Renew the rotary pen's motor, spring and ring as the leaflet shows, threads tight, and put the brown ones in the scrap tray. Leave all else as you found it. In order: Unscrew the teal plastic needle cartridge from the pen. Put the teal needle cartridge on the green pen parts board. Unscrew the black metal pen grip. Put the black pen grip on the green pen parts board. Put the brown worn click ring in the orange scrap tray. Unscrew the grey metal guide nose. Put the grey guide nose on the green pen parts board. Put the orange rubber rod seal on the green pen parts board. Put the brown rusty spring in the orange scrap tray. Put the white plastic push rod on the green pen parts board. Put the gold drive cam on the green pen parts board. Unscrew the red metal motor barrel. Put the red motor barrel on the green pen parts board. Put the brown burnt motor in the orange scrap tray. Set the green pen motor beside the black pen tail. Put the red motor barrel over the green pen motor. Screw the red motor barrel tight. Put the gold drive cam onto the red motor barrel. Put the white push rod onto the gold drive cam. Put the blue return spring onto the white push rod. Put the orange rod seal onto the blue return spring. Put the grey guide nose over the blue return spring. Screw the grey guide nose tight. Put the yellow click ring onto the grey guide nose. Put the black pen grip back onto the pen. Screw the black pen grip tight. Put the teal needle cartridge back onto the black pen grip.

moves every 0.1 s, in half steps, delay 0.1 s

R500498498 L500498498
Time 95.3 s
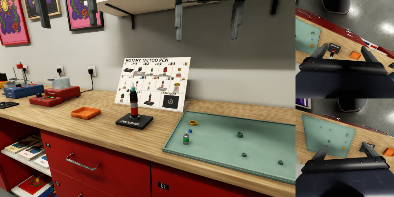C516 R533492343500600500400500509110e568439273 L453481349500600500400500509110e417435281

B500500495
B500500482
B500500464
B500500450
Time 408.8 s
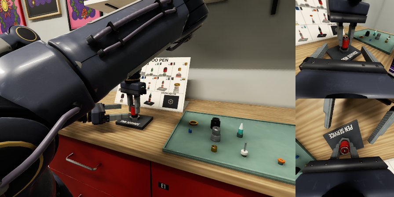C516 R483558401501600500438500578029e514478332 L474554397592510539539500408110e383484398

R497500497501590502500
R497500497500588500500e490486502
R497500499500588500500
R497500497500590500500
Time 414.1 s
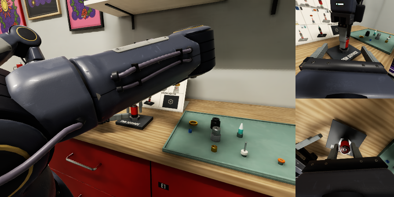C516 R483558401500600500599500514042e522497333 L474555397592510539539500408110e383484399

hold
R500498500500502500460
R498498501500500500460
R497500499500500500460
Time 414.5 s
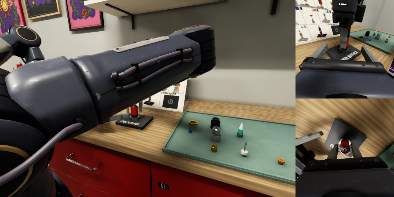C516 R483558401500600500599500515042e522497333 L474555397592510539539500408110e383484399

hold
hold
R499498498500500500468
hold
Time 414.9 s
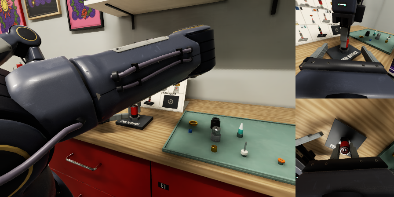C516 R483559401500600500599500516029e522497333 L474555397592510539539500408110e383484399

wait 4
R498500496500516500500e501506502
R498500496500532500500
R498500496500540500500
R498500496500546500500
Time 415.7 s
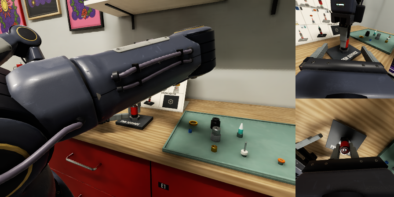C516 R483559401500600501600500501029e522497333 L474555397592510539539500408110e383484399

R498500496498562501500e497500503
R498500496498578501500
R497500497498586501500
R497500497500588500500e494492502
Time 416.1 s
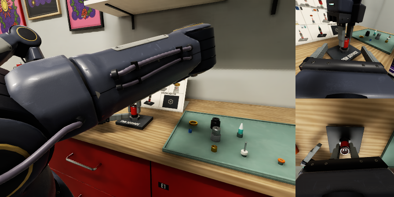C516 R483559401500600500589500454029e522495333 L474555398592510539539500408110e383484399

R497500497500590500500
R497500497498588501500e494494502
R497500497498590501500
R497500497500588500500e496490502
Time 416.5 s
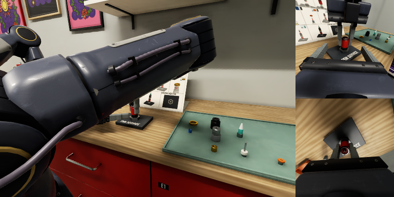C516 R483559401500600500542500409029e521493333 L474555397592510539539500408110e383484398

R497500497500586500500
R497500497498588501500e496492502
R497500497498586501500
R497500497500588500500
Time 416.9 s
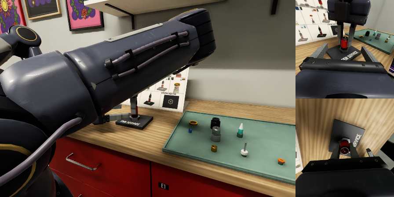C516 R483559401500600500479500402029e520490333 L474555397592510539539500408110e383484399

R497500497500590500500e494490502
R497500497498588501500
R497500497499588503500
R497500497501588502500e494490500
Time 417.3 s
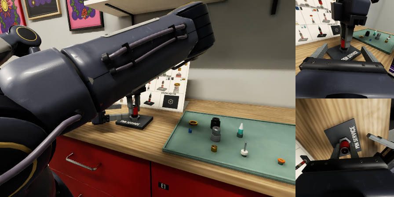C516 R483559401500600500424500435029e519487332 L474555397592510539539500408110e383484399

R497500497500588500500
R497500497498586501500
R497500499498588501500e493490503
R497500499500588500500
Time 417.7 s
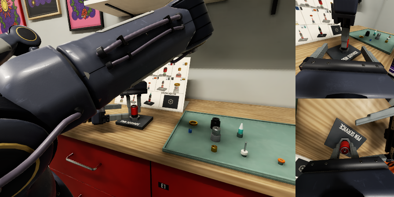C516 R483559401500600500400500494029e517484332 L474555397592510539539500408110e383484398

R497500499500588500500
R497500499501588502500e494488500
R497498499500588500500
R497498499500586500500
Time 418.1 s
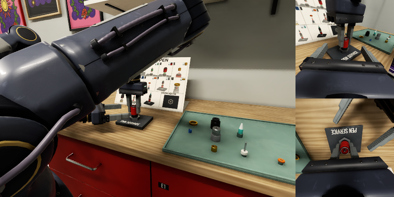C516 R483559401500600500417500556029e515480332 L474555397592510539539500408110e383484399

R497498499500568500500e494492500
R499500498501550502500
R499500498501526502500
R497498499500510500500
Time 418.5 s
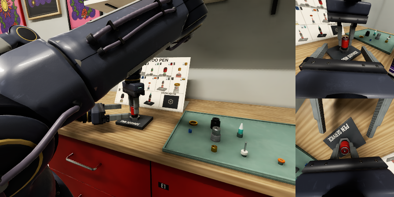C516 R483559401500600500450500587029e514478332 L474555397592510539539500408110e383484399

hold
hold
R499498498500518500500
R499498498500540500500
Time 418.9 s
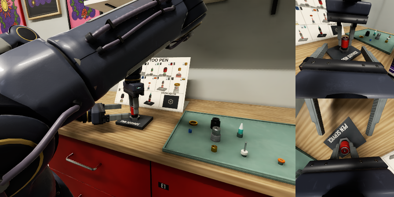C516 R483559401500600499453500588029e513478333 L474555397592510539539500408110e383484399

R499498498500566500500e494492500
R498498496502584499500
R498498496500594500500
R498498496500594500500e486486504
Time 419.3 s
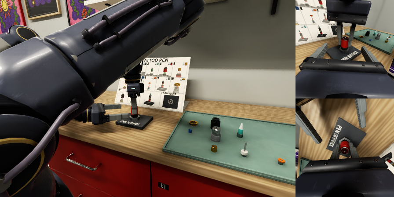C516 R483559401500600500504500600029e511474332 L474555398592510539539500408110e383484399

R498498496500592500500
R498498496500592500500
R498498496500578500500e488490503
R498498496498554501500
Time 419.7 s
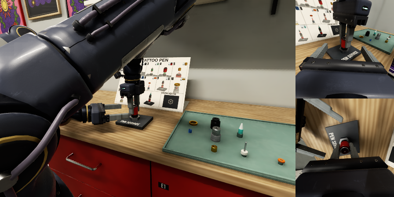C516 R483559401500600501565500576029e508471332 L474555398592510539539500408110e383484399

R498498496498528501500
hold
R498498496500502500500
hold
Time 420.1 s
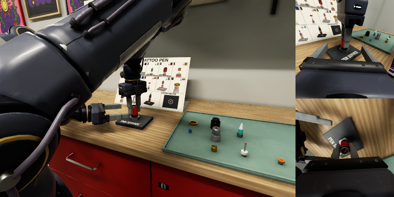C516 R483559401500600500578500563029e508470332 L474555397592510539539500408110e383484398

hold
R498498496498498501515
R498498496498498501513
hold
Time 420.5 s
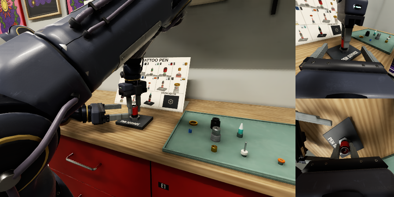C516 R483559401500600500578500563029e508470332 L474555398592510539539500408110e383484398

hold
hold
hold
R499500498500498500500
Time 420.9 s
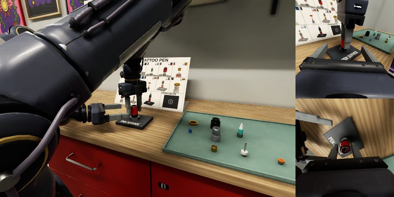C516 R483559401500600500578500563042e508470332 L474555397592510539539500408110e383484398

R499500498500484500500
R499498498500470500500
R499498498500458500500
R497498499502446499500
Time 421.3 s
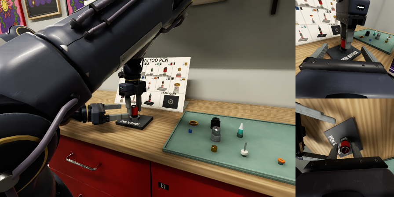C516 R483559401499600500564501577042e509471332 L474555397592510539539500408110e383484398

R498498501502424499500e514518503
R499498498500404500500
R501498497500394500500e518526501
R499498498500392500500
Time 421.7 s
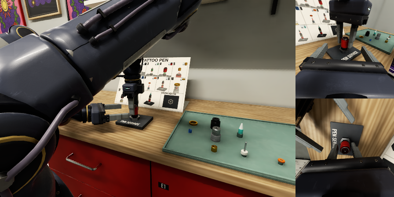C516 R483559401500600500504500600042e512475332 L474555398592510539539500408110e383484399

R499498498500390500500e516526502
R497498499500394500500
R499500498500394500500e514524503
R499500498500394500500
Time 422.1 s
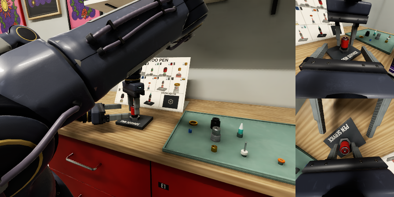C516 R483558401500600500431500572042e515479332 L474555397592510539539500408110e383484399

R499500498500392500500e512526502
R499498498502390499500
R499498498500390500500e512524502
R499498498500392500500
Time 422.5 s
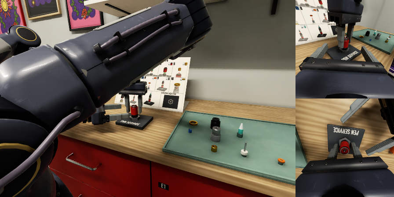C516 R483558401500600500400500501042e517484332 L474554397592510539539500408110e383484398

R497500499500392500500e509524505
R497500499500390500500
R499500498500390500500e508522503
R499498498502394499500
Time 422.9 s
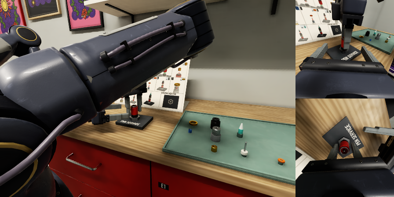C516 R483559401500600499430499429042e519488333 L474555397592510539539500408110e383484399

R499498498502392499500e505520502
R499498498500392500500
R500498500500394500500e504520505
R499498498500398500500
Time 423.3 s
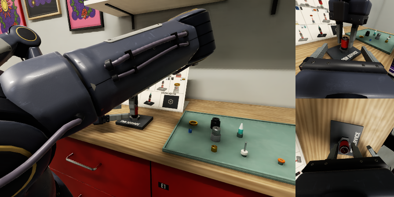C516 R483558401500600500501500400042e520492333 L474554397592510539539500408110e383484398

R499500498500412500500e503516503
R497500499502438499500
R497500499502466499500
hold
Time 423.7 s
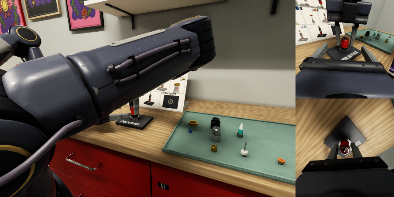C516 R483559401500600500548500412042e521494333 L474555397592510539539500408110e383484399

R499498498
R499498498500502500460
R499498498500500500460
R499498498500500500460
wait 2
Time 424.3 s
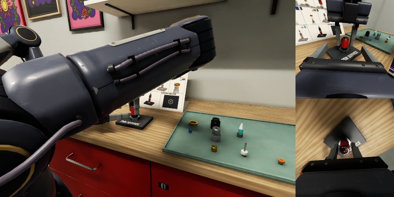C516 R483559401500600500548500412037e521494333 L474555397592510539539500408110e383484399

R499498498500500500470
hold
hold
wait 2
R497500499500516500500
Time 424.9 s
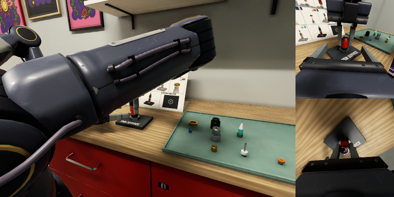C516 R483559401500600500548500412029e521494333 L474555397592510539539500408110e383484399

R497500499500532500500
R499500498500540500500e499502503
R499500498500546500500
R499500498500562500500
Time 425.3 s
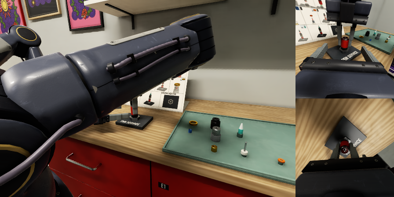C516 R483559401500600500522500402029e521493333 L474555397592510539539500408110e383484399

R499500498500578500500e496492502
R499500498500584500500
R498498496500586500500
R498498496500588500500e494490502
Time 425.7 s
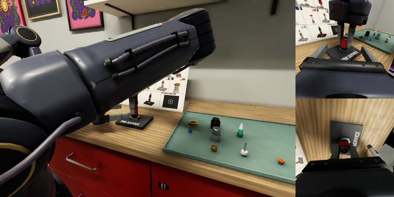C516 R483559401500600500463500407029e520490332 L474555398592510539539500408110e383484399

R498498496500590500500
R498498496498588501500
R498498496498588501500e493488503
R498498496498588501500
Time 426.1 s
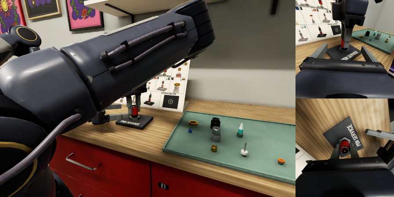C516 R483559402500600500414500448029e519487332 L474555398592510539539500408110e383484399

R498500496498586501500
R498500496498568501500e494494502
R498498496500550500500
R498498496500528500500
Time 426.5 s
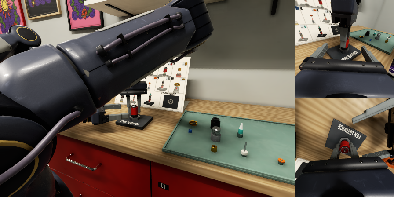C516 R483559402500600501400500498029e518484332 L474555398592510539539500408110e383484399

hold
hold
R498500496498518501500
R498500496498538501500
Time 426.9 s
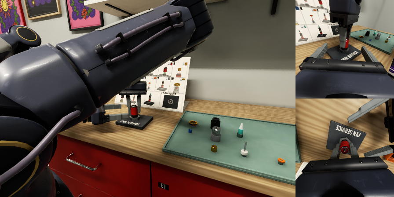C516 R483559402500600501400500507029e517484332 L474555397592510539539500408110e383484399

R498500496497546499500e495498504
R497500497499542498500
R497500497500528500500
hold
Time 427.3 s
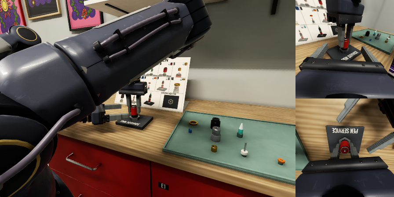C516 R483559402501600500407500536029e516482332 L474555397592510539539500408110e383484399

hold
R496500495498518501500
R496500495498538501500
R497500497498546501500
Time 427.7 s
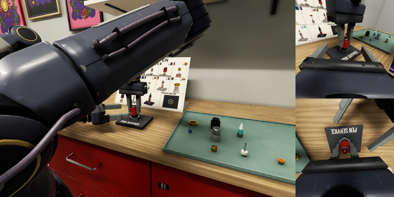C516 R483559401500600500412500548029e516481332 L474555398592510539539500408110e383484399

R497500497500544500500e496500502
R497500497500528500500
hold
hold
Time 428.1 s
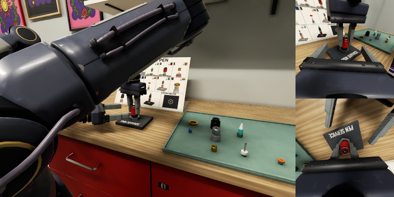C516 R483559401500600500425500566029e515481332 L474555397592510539539500408110e383484398

hold
R497500499500520500500
R497500499500540500500
R499500498500546500500
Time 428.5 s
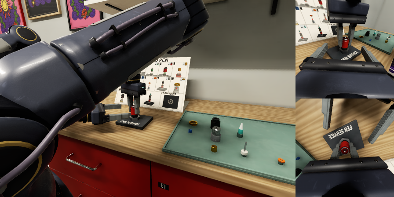C516 R483559401500600499434501575029e515480333 L474555397592510539539500408110e383484398

R499500498500544500500
R499500498502528499500
hold
R499498498500506500500
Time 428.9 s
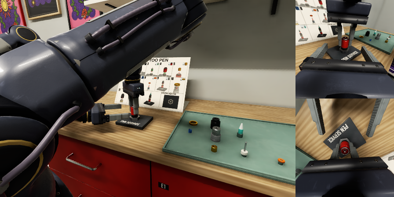C516 R483559401500600500450500586029e514478332 L474555397592510539539500408110e383484398

hold
hold
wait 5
R501498497500518500500e503504501
R501498497500534500500
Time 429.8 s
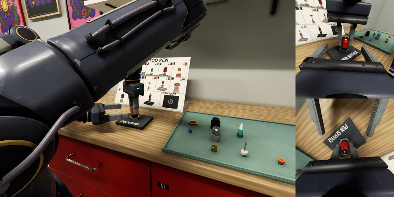C516 R483559401500600500453500588029e514478332 L474555397592510539539500408110e383484398

R501498497500540500500
R501498497500536500500
R501498497500524500500
hold
